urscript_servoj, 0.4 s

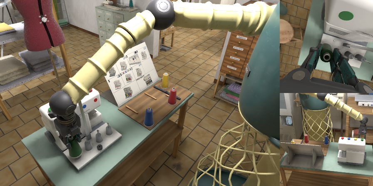R joints 99 -18 48 55 -66 -60 91, 833 306 156, 17 -8 -98, -42 -91 0, 35. Torso joints 780. Camera 402 705 794, 24 -76 -61, -95 -30 0
servoj([1.7256, -0.3160, 0.8377, 0.9611, -1.1484, -1.0528, 1.5935])
rq_move(175)
set_torso([0.780])

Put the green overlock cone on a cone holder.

servoj([1.7115, -0.3189, 0.8246, 0.9574, -1.1552, -1.0378, 1.5977])
rq_move(192)
